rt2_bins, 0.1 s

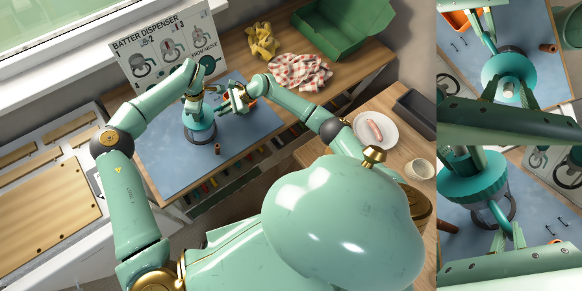R 586 -34 57, 11 74 -66, 99 -10 5, 15. L 552 59 145, 1 -1 -100, -90 43 -1, 42. Base. Camera 106 109 877, 38 -10 -92, -30 -95 -2

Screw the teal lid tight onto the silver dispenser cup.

0 128 128 128 128 128 128 253 129 128 128 128 128 85 180 128 128 128
